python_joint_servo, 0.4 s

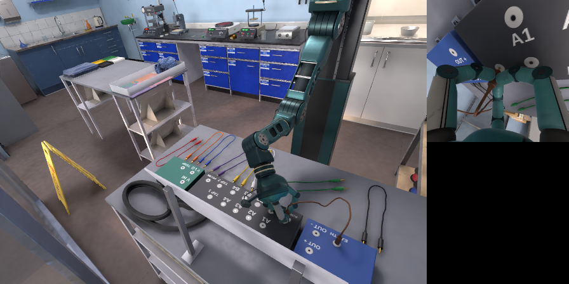R joints 3 38 64 46 -67 152, 637 111 893, -2 46 -89, -87 -45 -21, 7, tips 0 -14 136, 5 3 132, -13 8 137. Torso joints 676. Base. Camera 1043 224 1503, -59 -54 -60, -59 79 -12
arm.servo_j([0.052, 0.664, 1.113, 0.804, -1.172, 2.646])
arm.gripper.move(0.007)
arm.move_thumb(0.000, -0.014, 0.136)
arm.move_index(0.005, 0.003, 0.132)
arm.move_middle(-0.013, 0.008, 0.137)
torso.move(0.676)
base.move(0.000, 0.000, 0.000)

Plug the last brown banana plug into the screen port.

arm.servo_j([0.052, 0.664, 1.088, 0.808, -1.156, 2.628])
arm.gripper.move(0.000)
arm.move_thumb(0.000, -0.008, 0.133)
arm.move_index(0.006, 0.003, 0.132)
arm.move_middle(-0.007, 0.002, 0.132)
